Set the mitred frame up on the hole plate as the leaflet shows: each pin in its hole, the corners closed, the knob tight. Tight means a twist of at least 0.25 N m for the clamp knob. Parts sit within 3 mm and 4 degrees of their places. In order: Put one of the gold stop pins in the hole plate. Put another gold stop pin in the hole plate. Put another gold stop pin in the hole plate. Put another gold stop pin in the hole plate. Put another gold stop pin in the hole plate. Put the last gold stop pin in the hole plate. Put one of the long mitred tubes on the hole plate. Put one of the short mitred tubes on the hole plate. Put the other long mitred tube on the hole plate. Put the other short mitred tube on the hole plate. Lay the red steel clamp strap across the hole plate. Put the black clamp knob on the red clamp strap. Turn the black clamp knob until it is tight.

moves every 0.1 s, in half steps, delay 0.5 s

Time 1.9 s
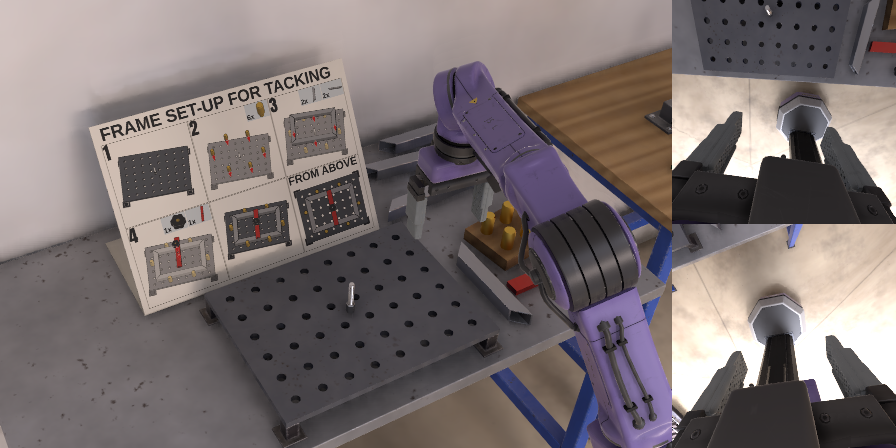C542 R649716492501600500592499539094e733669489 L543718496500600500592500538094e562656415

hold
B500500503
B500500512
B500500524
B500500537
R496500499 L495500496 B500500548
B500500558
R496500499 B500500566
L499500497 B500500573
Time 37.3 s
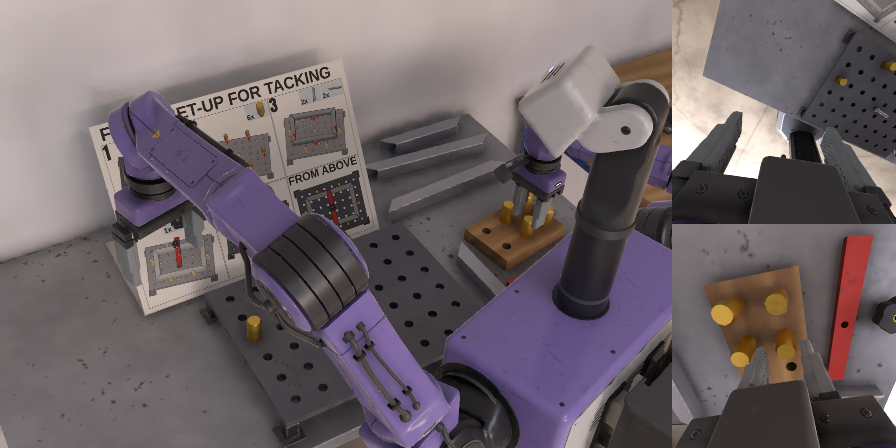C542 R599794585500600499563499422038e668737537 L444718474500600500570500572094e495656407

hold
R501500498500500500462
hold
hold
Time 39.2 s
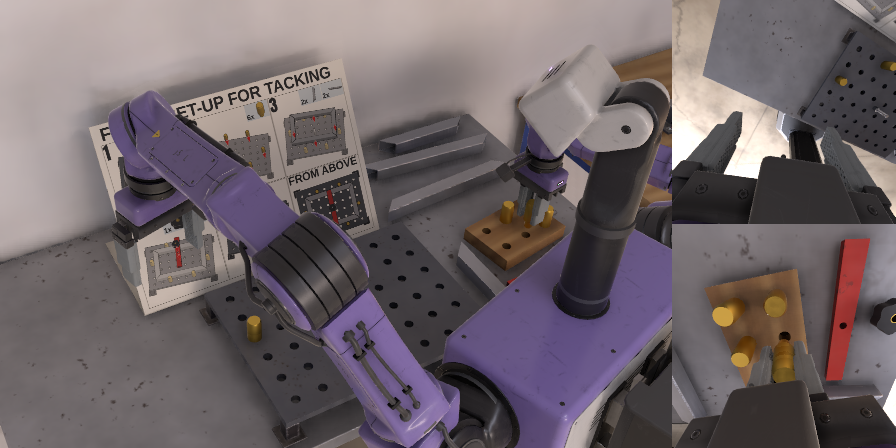C542 R599790585500600499563500422024e668738536 L444718474500600499570500572094e495656407

R414470407
R412484402
R411492400
R411496400
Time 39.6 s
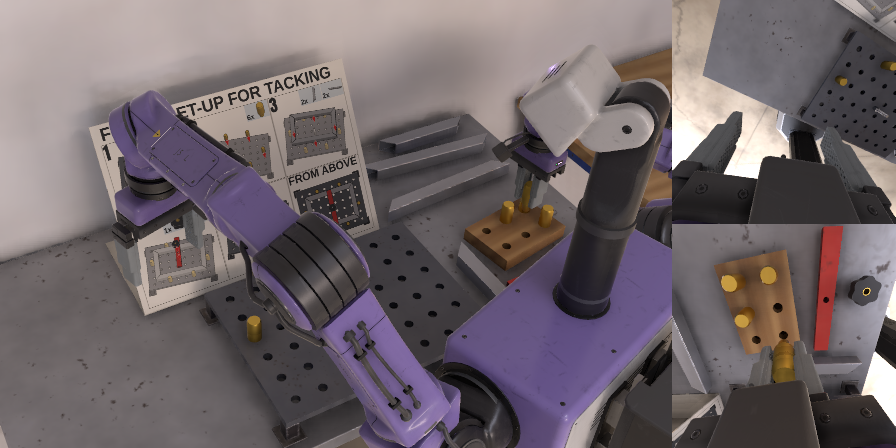C542 R593774578500600500563500422024e668733539 L444718474500600499570501572094e495656407

R406498397
R403502394
R398502394
R400502395
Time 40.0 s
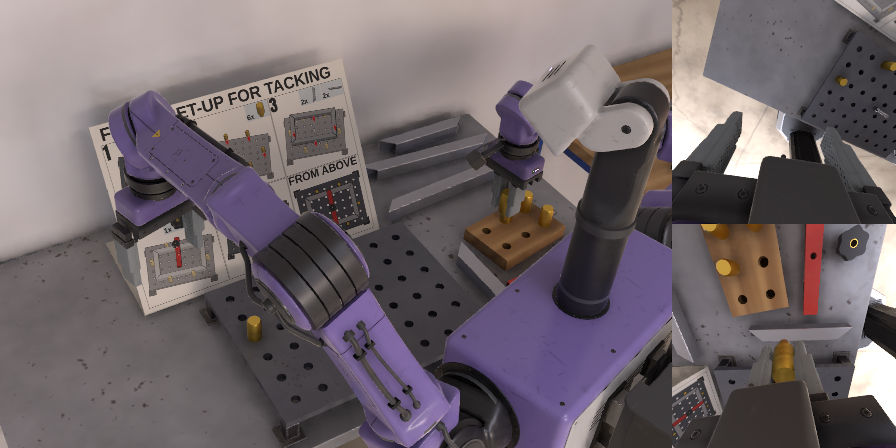C542 R579769563501600500563499422024e662722545 L444718474500600499570501572094e495656407

R402500396
R404498395
R403496394
R402496396
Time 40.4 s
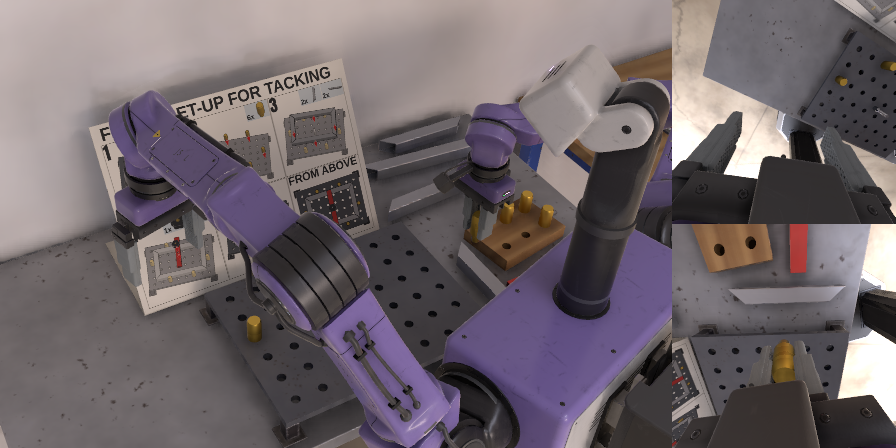C542 R564769547501600500563499422024e649702552 L444718474500600499570501572094e495656407

R402500396
R403502398
R405504399
R406504402
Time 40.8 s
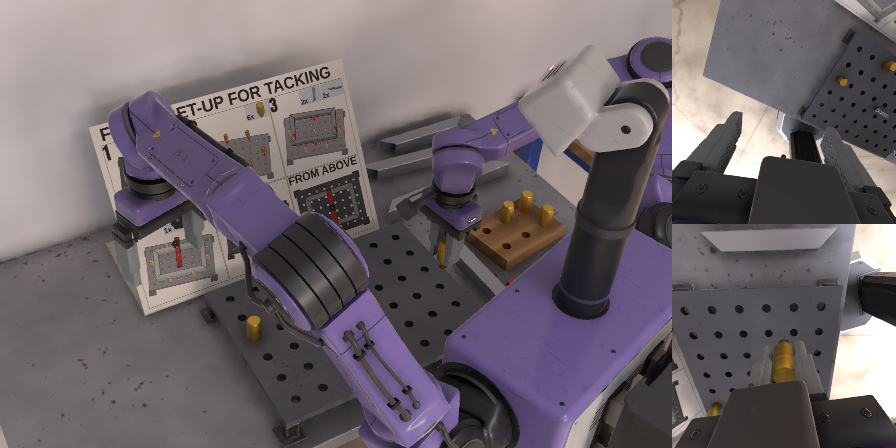C542 R548769530501600500563499422024e627690556 L444718474500600499570501572094e495656407

R407510400
R408520401
R417538413
R431554429
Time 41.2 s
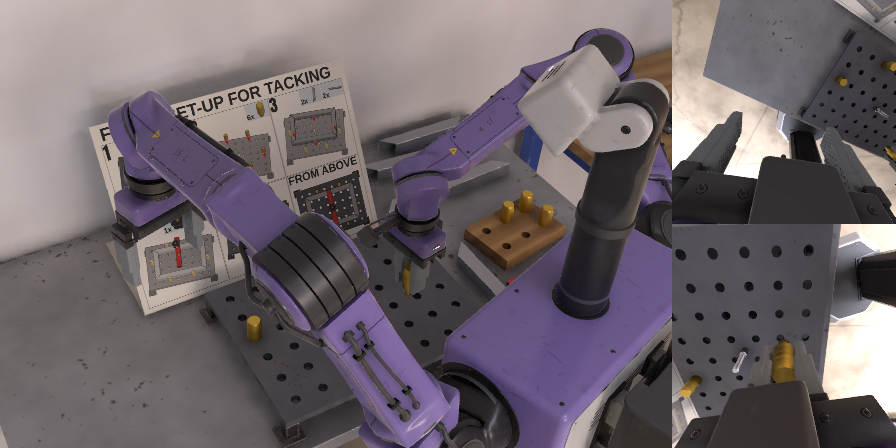C542 R532769513501600500563499422024e603686553 L444718474500600499570501572094e495656407

R456568454
R477574476
R491570490
R497560497
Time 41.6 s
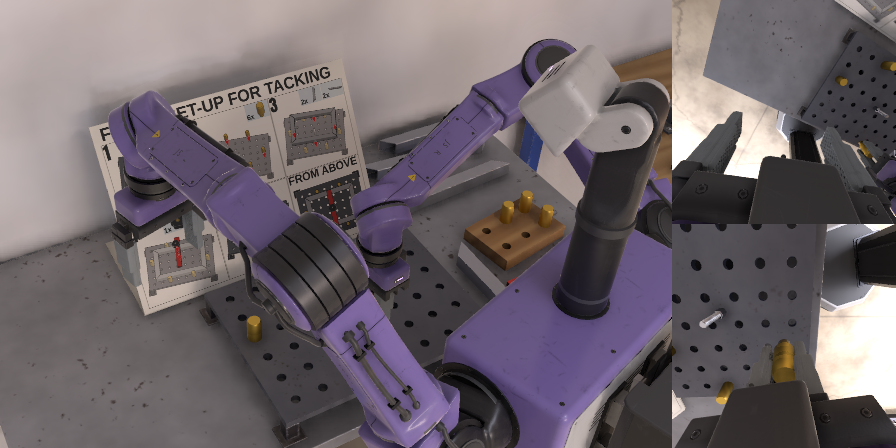C542 R518771497501600500563499422024e582687546 L444718474500600499570501572094e495656407

R498544499
R500530500
R500516500
hold
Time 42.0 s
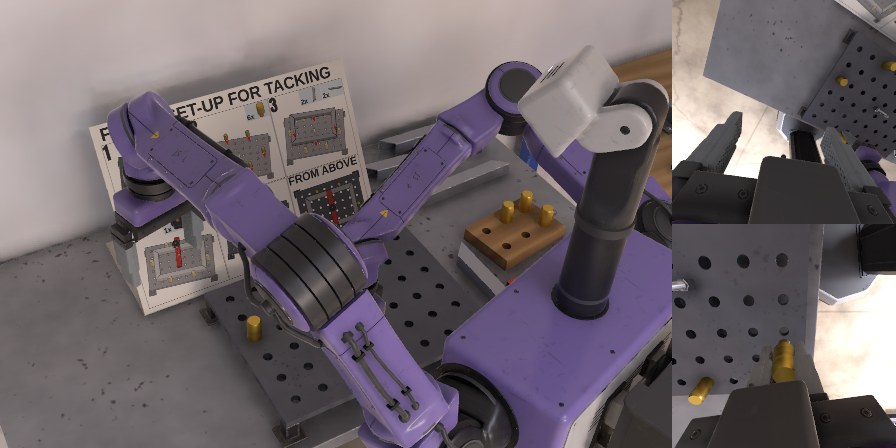C542 R510782489501600499563499422024e570693540 L444718474500600500570500572094e495656407

hold
hold
hold
hold
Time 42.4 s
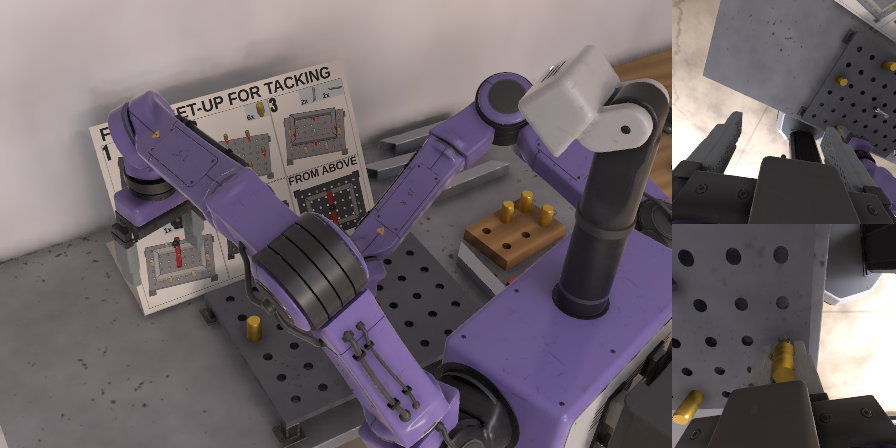C542 R510789489500600499563499422024e567698539 L444718474500600500570500572094e495656407

R501500503
R501502503
R501506503
R502506501
R500508500
R501508498
hold
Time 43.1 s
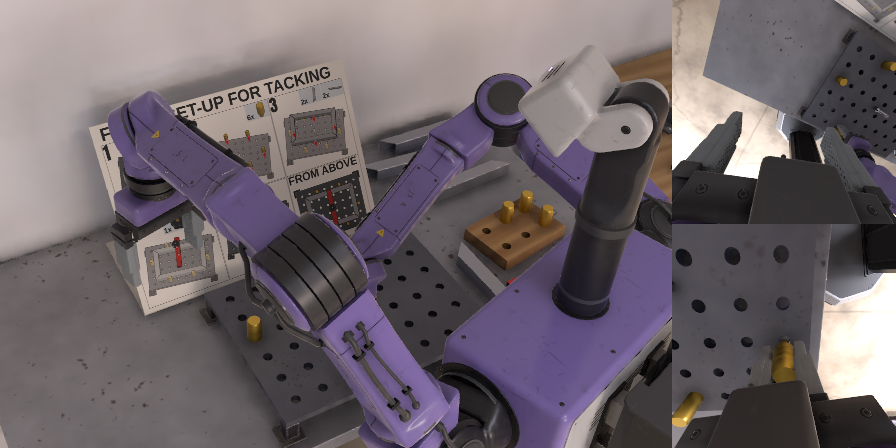C542 R510790489500600499563499422024e567698539 L444718474500600500570500572094e495656407

hold
hold
hold
R502502501
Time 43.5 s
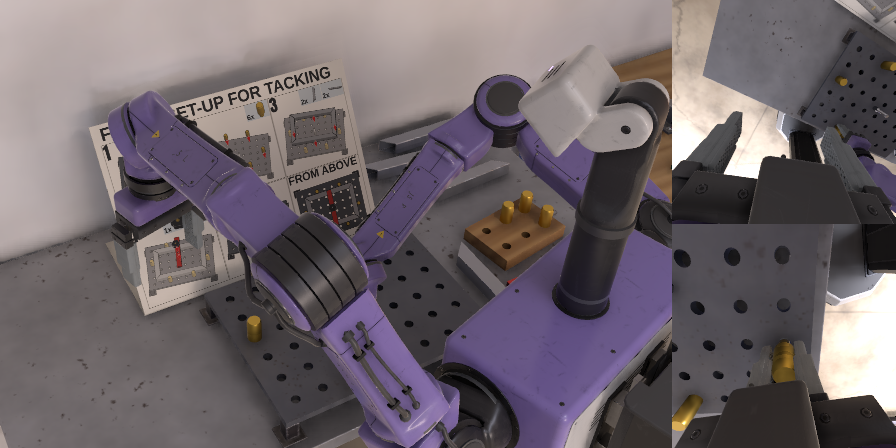C542 R510791490500600499563499422024e567699539 L444718474500600499570500572094e495656407

R502506501
R502510501
R502514501
R502516501
R502518501
R500516500
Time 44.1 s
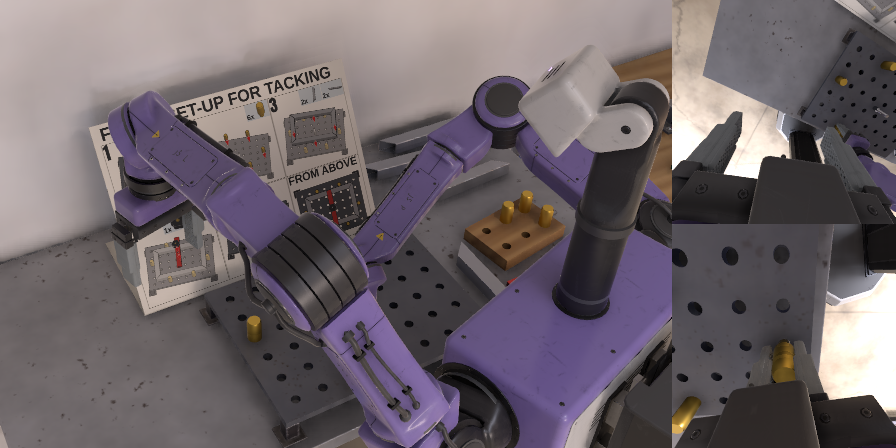C542 R510792489500600499563499422024e566699539 L444718474500600499570500572094e495656407

R500512500
hold
R500504500
hold
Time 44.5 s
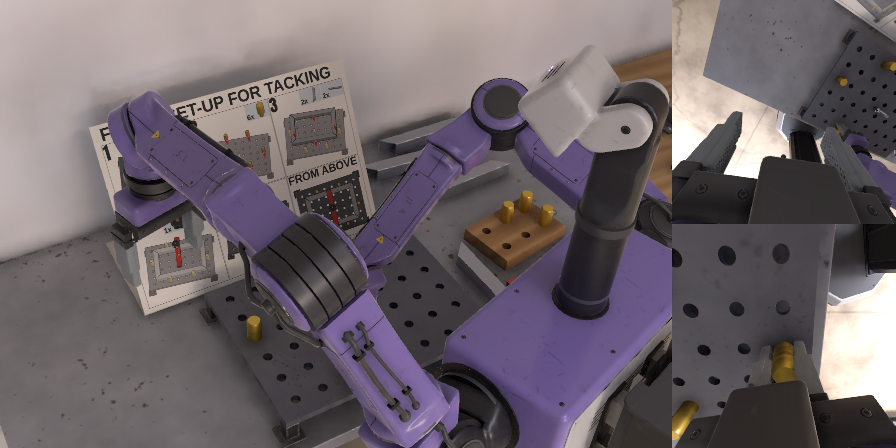C542 R510794489500600499563499422024e566700539 L444718474500600500570500572094e495656407

hold
R500504500500500500515
R500504500500500500514
hold
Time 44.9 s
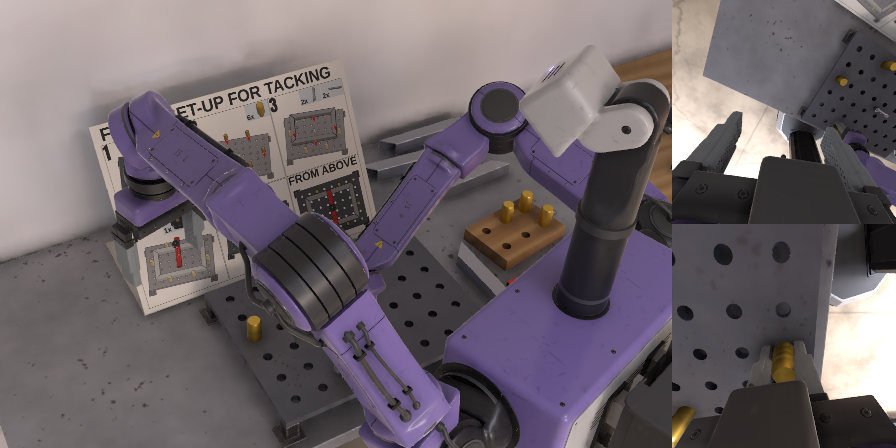C542 R510796489500600499563499422024e565702539 L444718474500600500570500572094e495656407

hold
hold
hold
R501490498
R501478498
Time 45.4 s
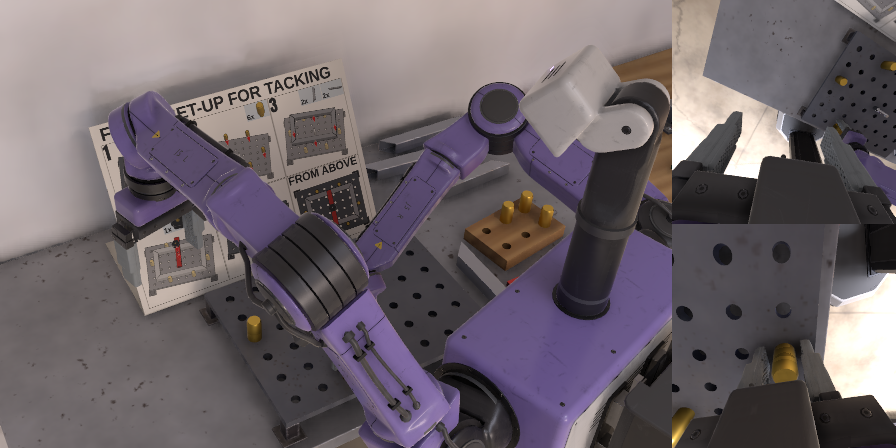C542 R510797489500600499563499422038e565702539 L444718474500600499570500572094e495656407

R501460498
R500446500
R503432508
R510424517
R529424535
R549432556
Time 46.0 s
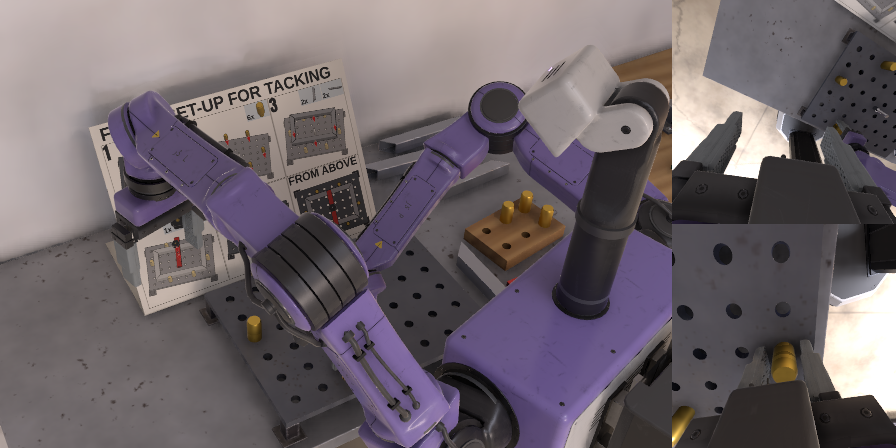C542 R510796489500600499563499422038e565701539 L444718474500600499570500572094e495656407

R566448578
R576464595
R580482606
R583492609
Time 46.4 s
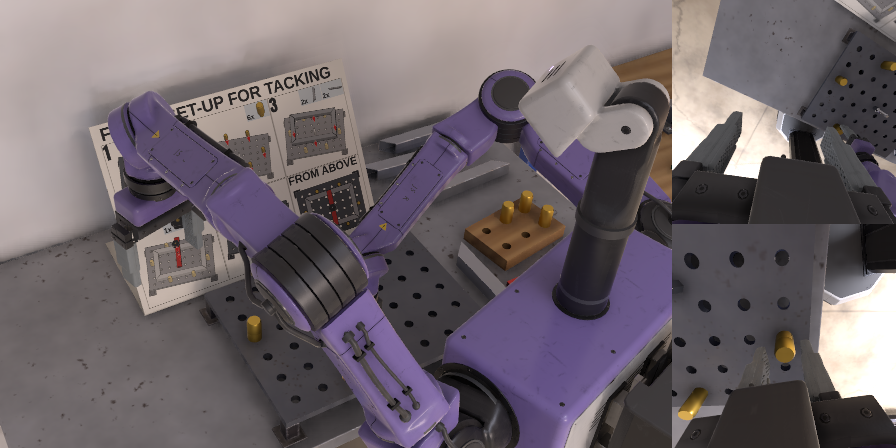C542 R511786490500600499563499422038e569696540 L444718474500600500570500572094e495656407

R585498610
R586498608
R583498609
R583498609
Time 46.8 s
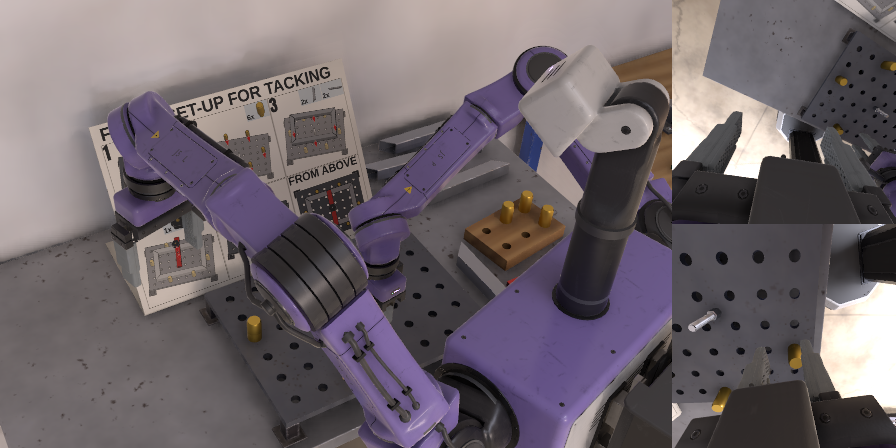C542 R520776501500600499563500422038e583690548 L444718474500600500570500572094e495656407

R581500610
R581502608
R581502608
R584504607
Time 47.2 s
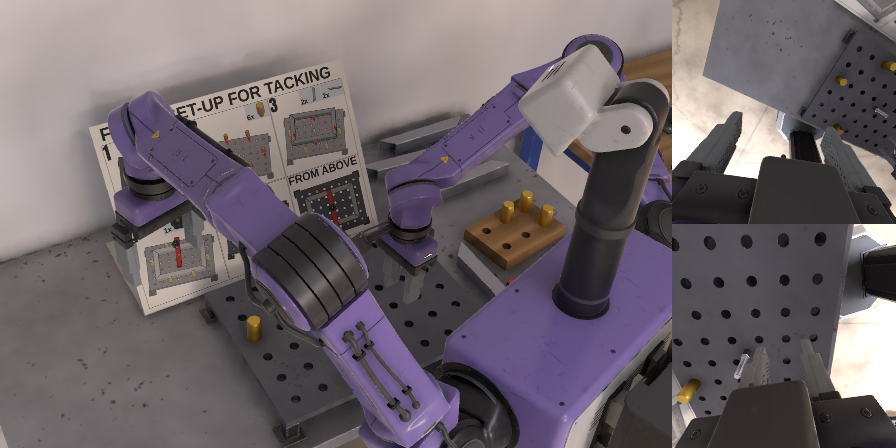C542 R533775519499600499563499422038e603689555 L444718474500600500570500572094e495656407

R586504608
R586502608
R585500610
R583498611
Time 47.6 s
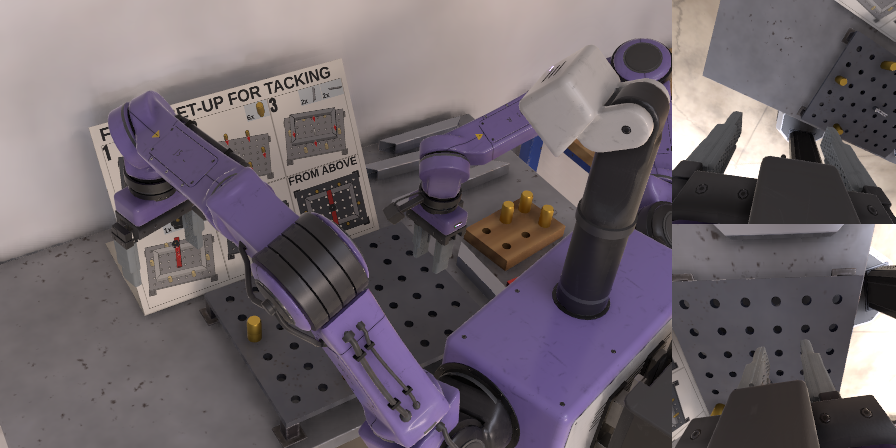C542 R546774537499600499563499422038e624692557 L444718474500600500570500572094e495656407

R583500611
R583504611
R583510609
R583518609
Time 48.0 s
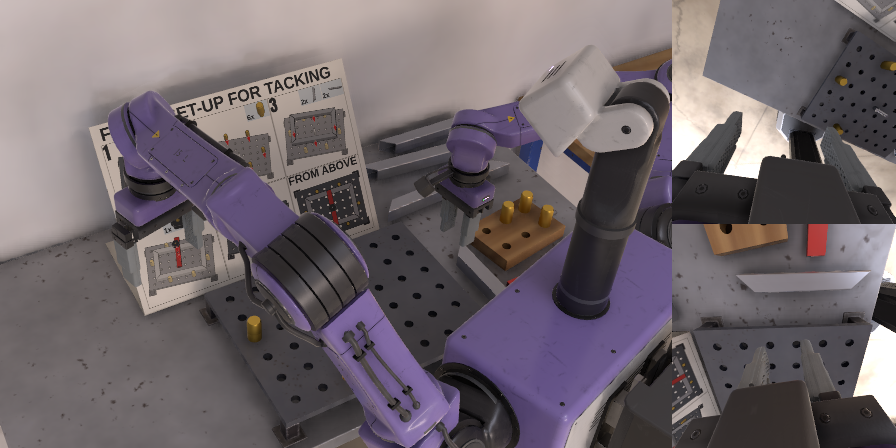C542 R560775554499600499563500422038e642699554 L444718474500600500570500572094e495656407

R579532603
R574548594
R559570573
R542586551
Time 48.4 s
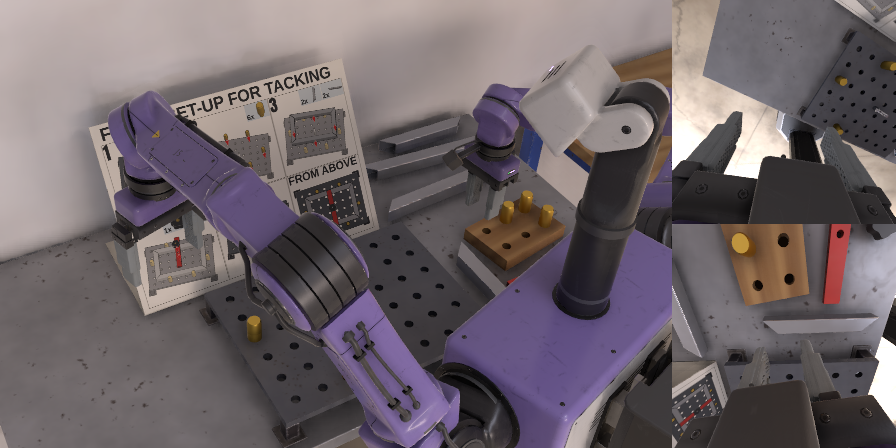C542 R573774572499600499563500422038e655709550 L444718474500600500570500572094e495656407

R523592529
R511588515e481486514
R505574509
R502560505
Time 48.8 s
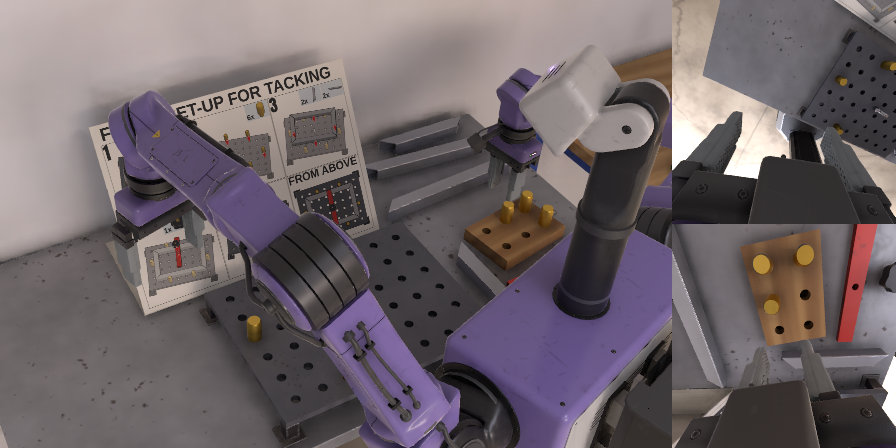C542 R586778589499600499563499422038e660717548 L444718474500600500570500572094e495656407

R501542503
R500530500
hold
R500508500
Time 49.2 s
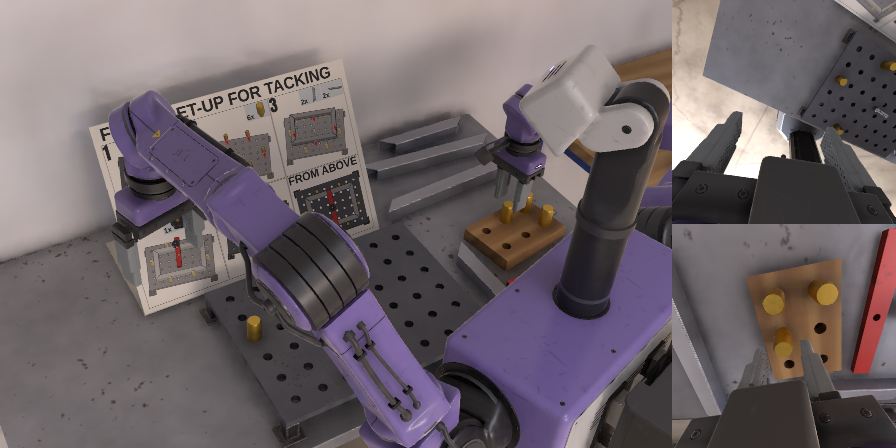C542 R591792596500600499563499422038e658716549 L444718474500600500570500572094e495656407

hold
R500500500500500500462
hold
hold
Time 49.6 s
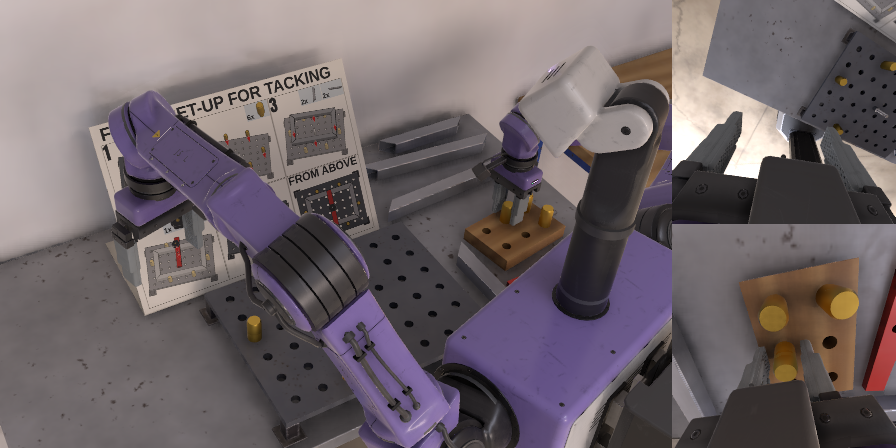C542 R591801596500600499563499422038e655714551 L444718474500600500570500572094e495656407

hold
hold
hold
R501492498
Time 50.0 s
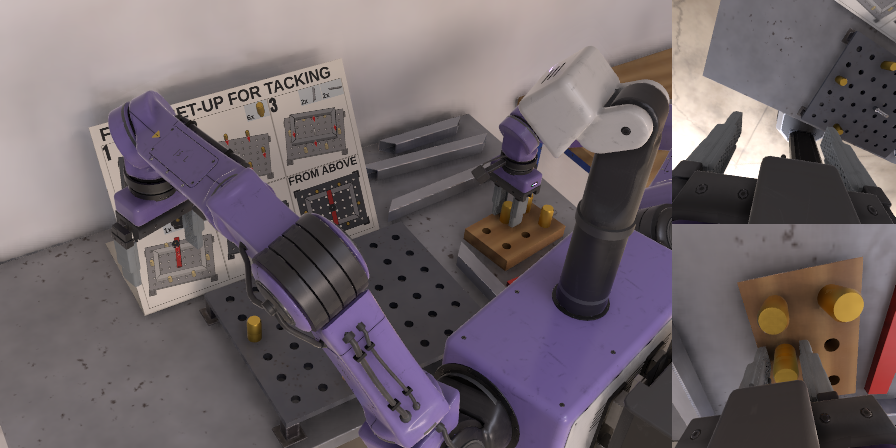C542 R591802596500600499563499422024e655714551 L444718474500600500570500572094e495656407

R501482498
R501466498
R498454499
R493438495
R488426493
R473416487
R455412482
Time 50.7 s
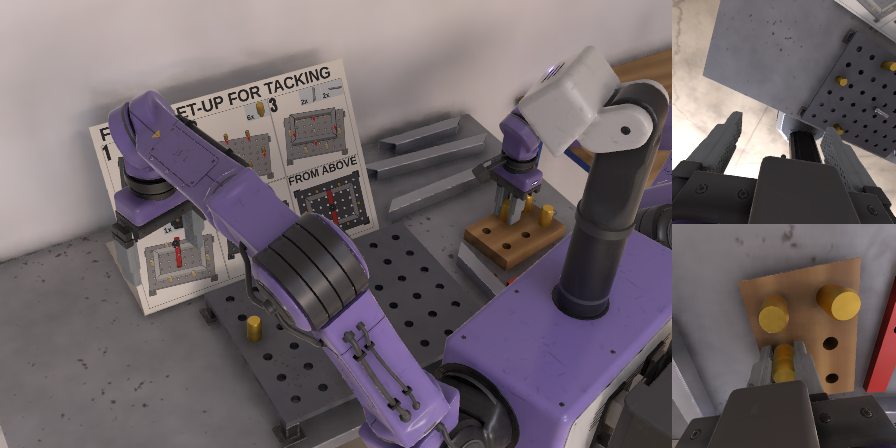C542 R591800596500600499563499422024e655714551 L444718474500600499570500572094e495656407

R429418472
R406430460
R386450452
R375470447
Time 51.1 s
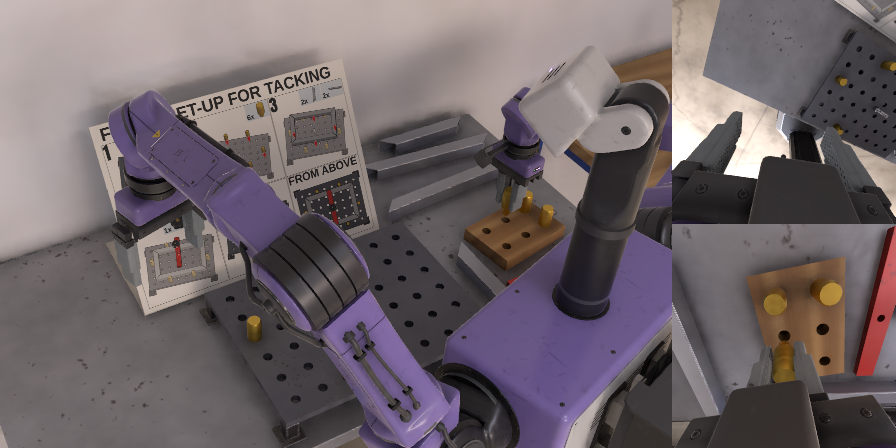C542 R590790595500600499563499422024e658716549 L444718474500600499570500572094e495656407

R368486447
R365496445
R367502444
R371506446
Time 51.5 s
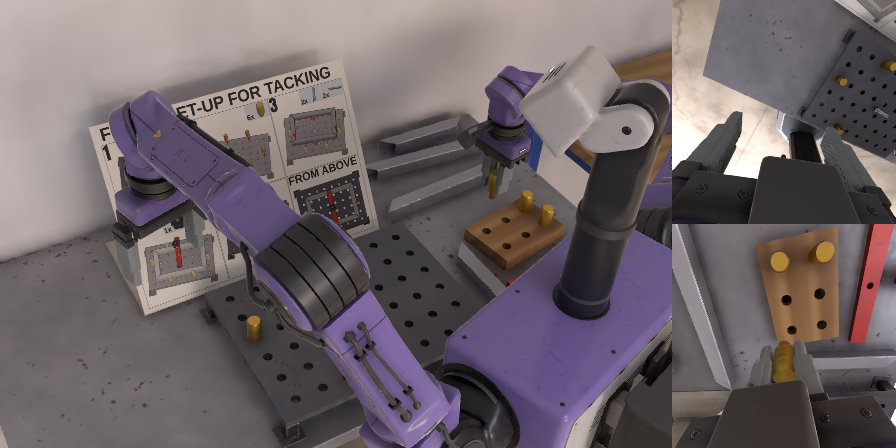C542 R579778591501600499563499422024e653708551 L444718474500600499570501572094e495656407

R376506448
R379506451
R379508451
R380512450
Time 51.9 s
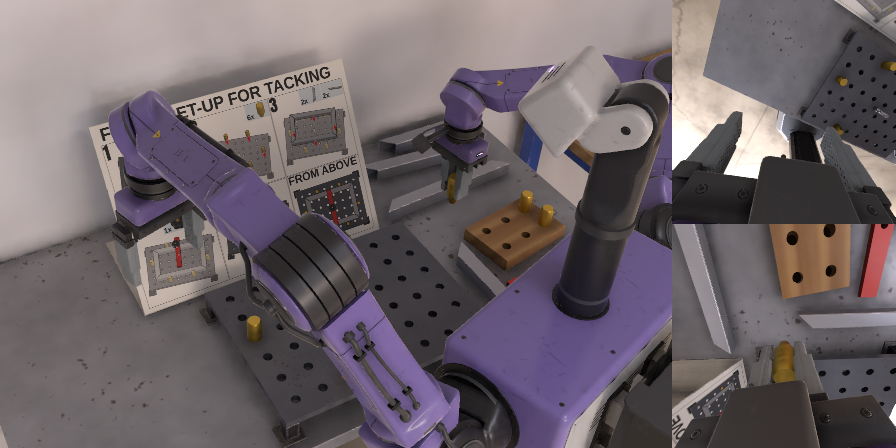C542 R557775582501600499563499422024e636697556 L444718474500600499570501572094e495656407

R386518450
R400524453
R422534462
R442544472
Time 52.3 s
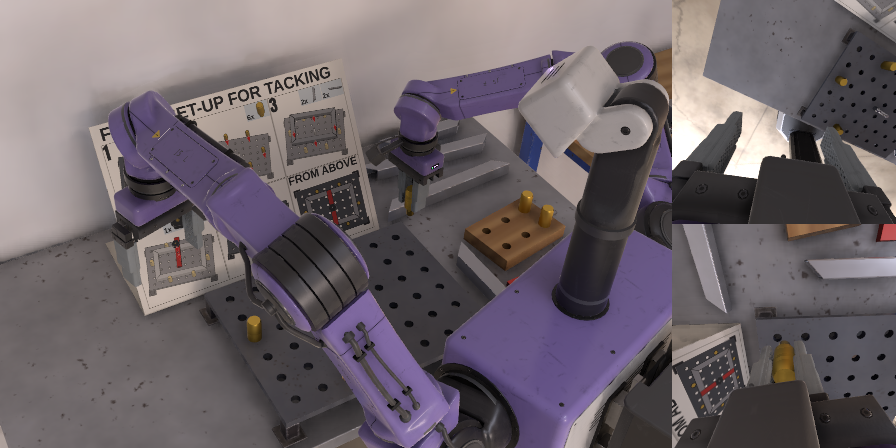C542 R537776574501600499563499422024e617694558 L444718474500600499570501572094e495656407

R465548484
R480546492
R491538496
R496528499
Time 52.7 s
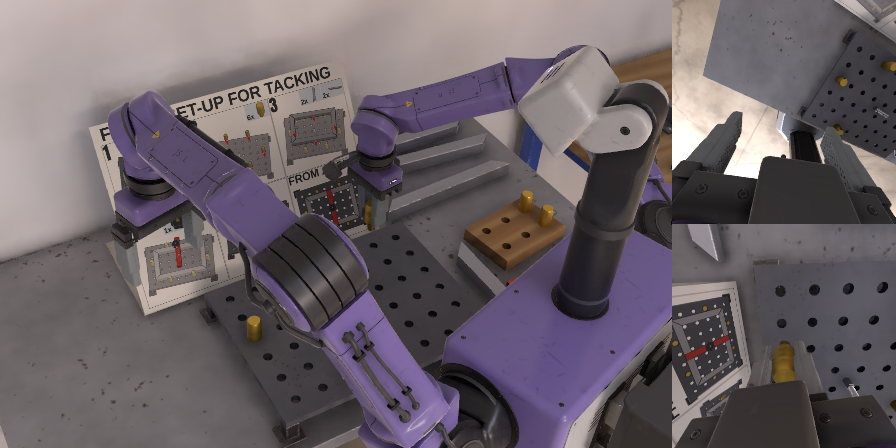C542 R519779566501600499563498422024e599695556 L444718474500600499570501572094e495656407

R498516499
hold
hold
hold
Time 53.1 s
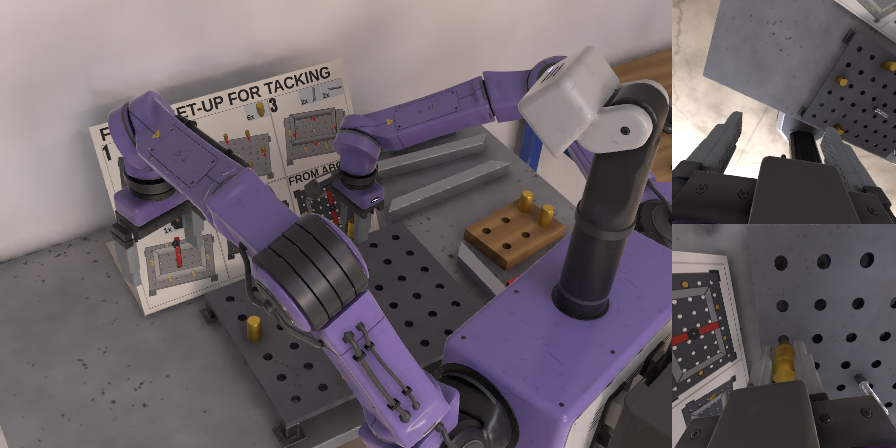C542 R513787563501600499563499422024e591699555 L444718474500600499570500572094e495656407

hold
R498498499
R498500499
R496504499
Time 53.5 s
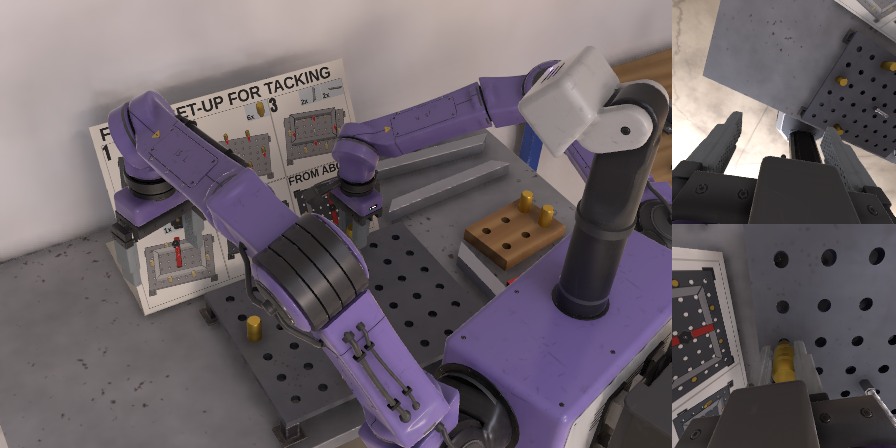C542 R513790563500600499563499422024e590702555 L444718474500600499570500572094e495656407

R498506499
R497508501
R499508502
R501508503
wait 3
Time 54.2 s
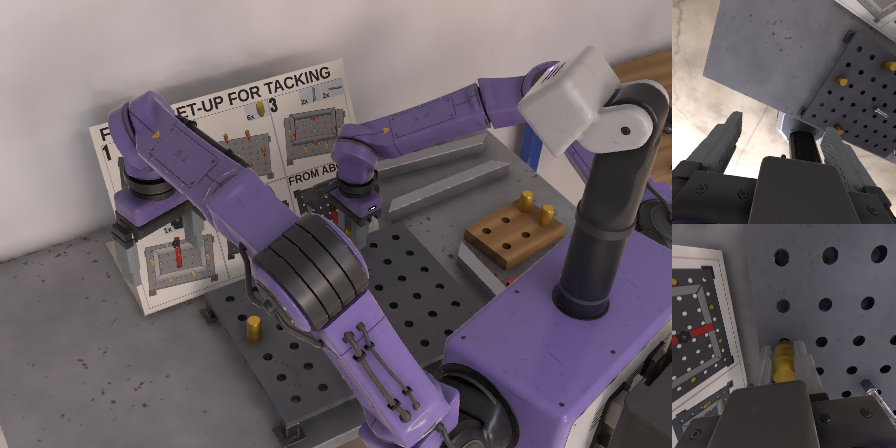C542 R512791563500600499563499422024e589702555 L444718474500600499570500572094e495656407

hold
R500506500
R500510500
R500514500
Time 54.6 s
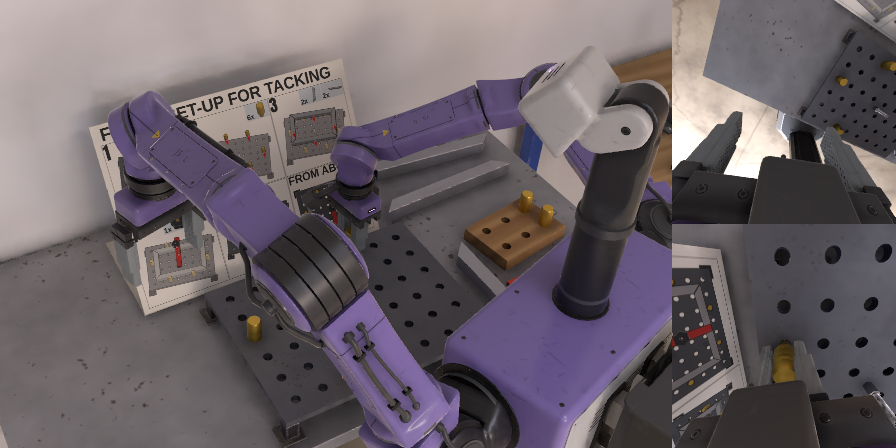C542 R512792563500600499563499422024e589703555 L444718474500600500570500572094e495656407

R499514502
R499512502
R499514502
R498514499
R498512499
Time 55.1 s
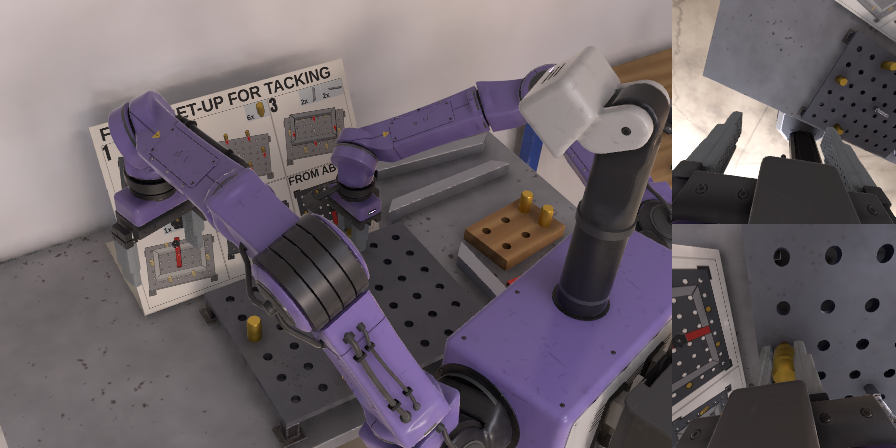C542 R512793563500600499563499422024e589703555 L444718474500600500570500572094e495656407

R498508499
hold
hold
hold
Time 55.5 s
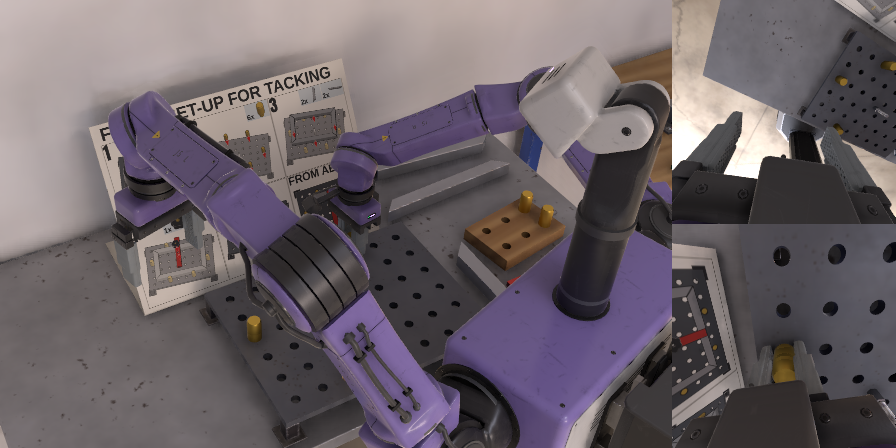C542 R512795563500600499563499422024e588705555 L444718473500600500570500572094e495656407

R500504500500500500514
hold
hold
hold
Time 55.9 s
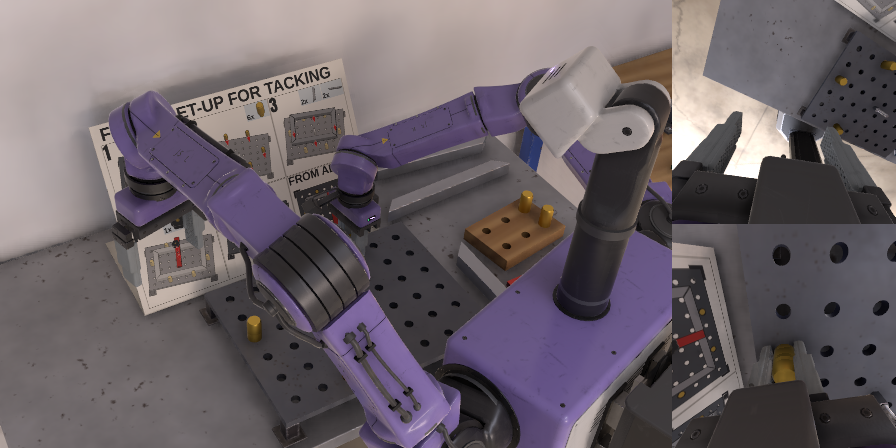C542 R512796563500600499563499422024e588705555 L445718473500600500570500572094e495656407

R501500498
hold
hold
hold
R500488500
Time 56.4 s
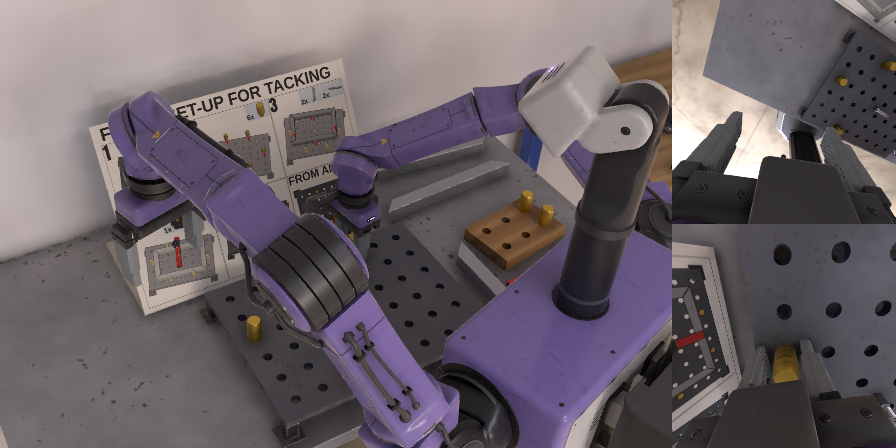C542 R512797563500600499563499422038e588705556 L444719474500600499570500572094e495656407

R503474499
R504456500
R506444500
R520434508
R542432515
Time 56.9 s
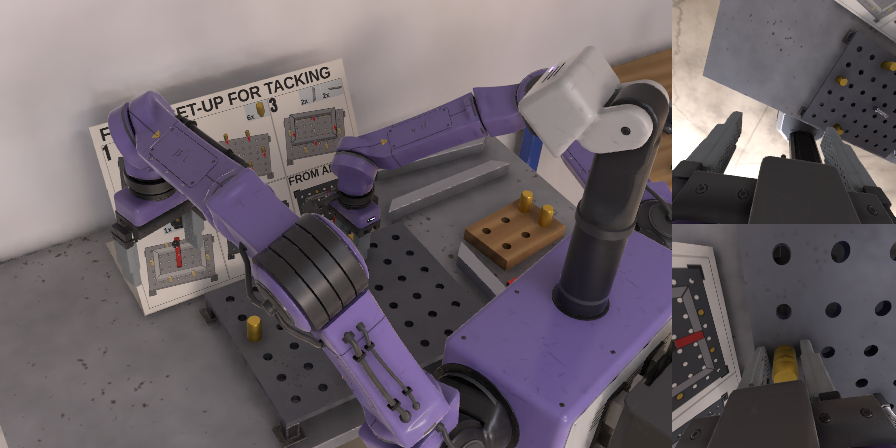C542 R512797563500600499563499422038e588705556 L444718474500600499570500572094e495656407

R574440525
R601452532
R621468538
R632480542
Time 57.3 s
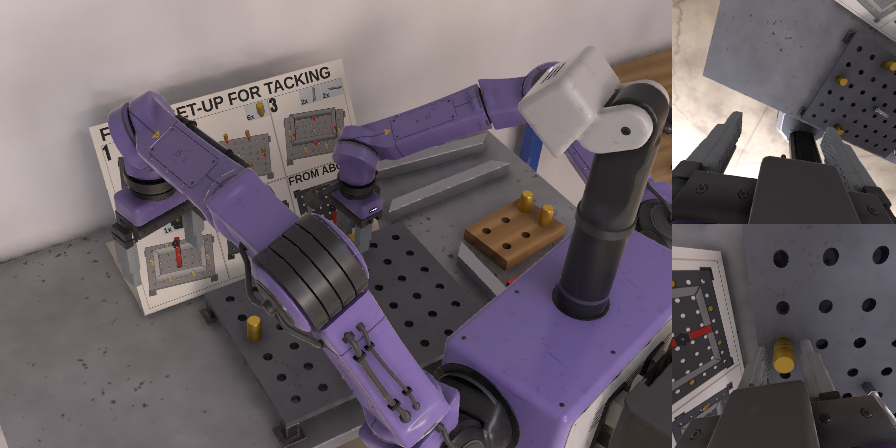C542 R513790563500600499563499422038e590702556 L444718474500600499570500572094e495656407

R634490543
R632494540
R633498539
R635498535
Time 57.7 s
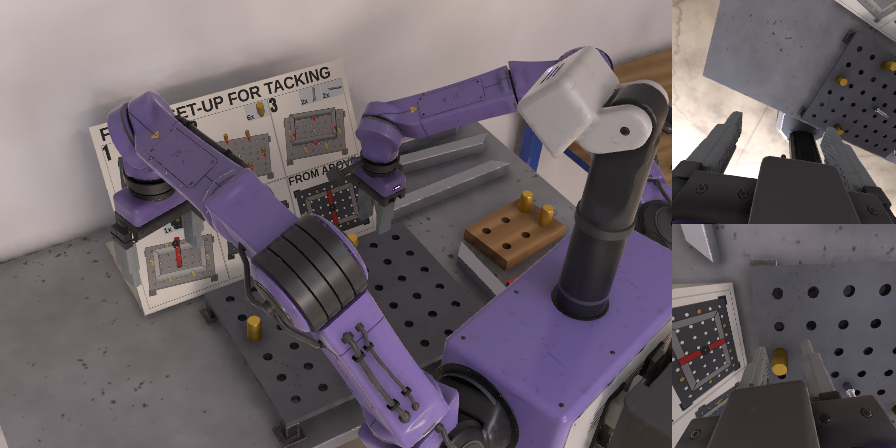C542 R525780567500600499563500422038e601696557 L444718474500600500570500572094e495656407

R635498535
R633500534
R631500538
R631502540
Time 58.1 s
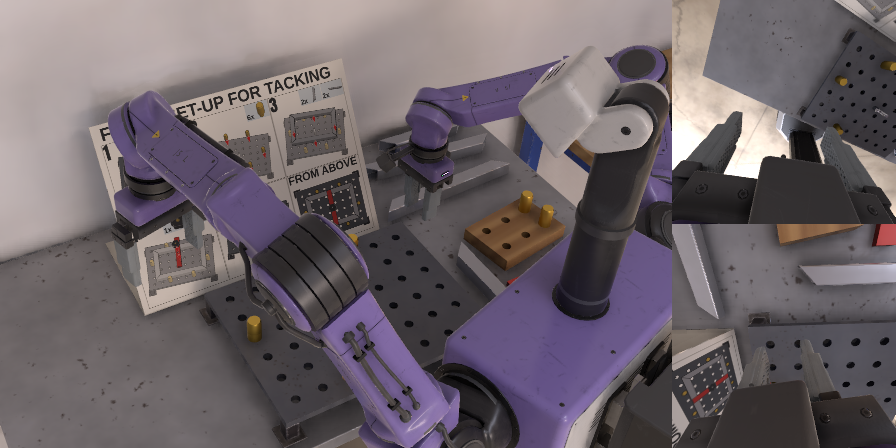C542 R546778574499600499563500422038e622695558 L444718474500600499570500572094e495656407

R634504543e605646447
R635512544e586662437
R637524540
R635536535
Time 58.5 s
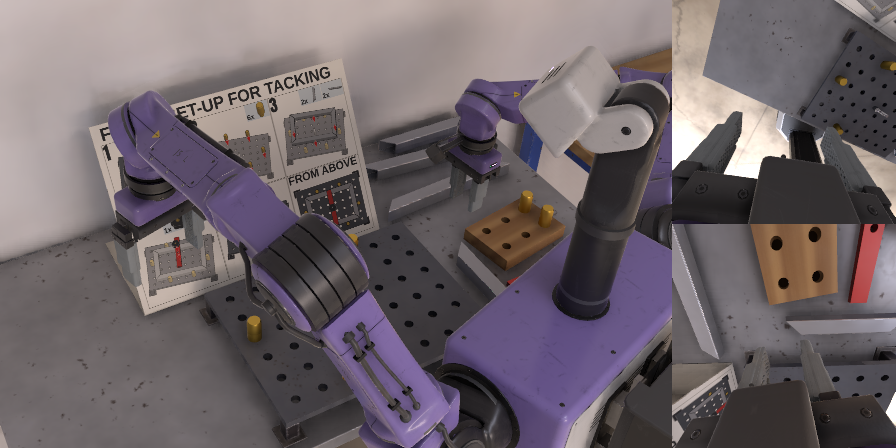C542 R568777580499600499563500422038e644701554 L444718474500600500570500572094e495656407

R618554528
R596570524
R563582519
R535586514
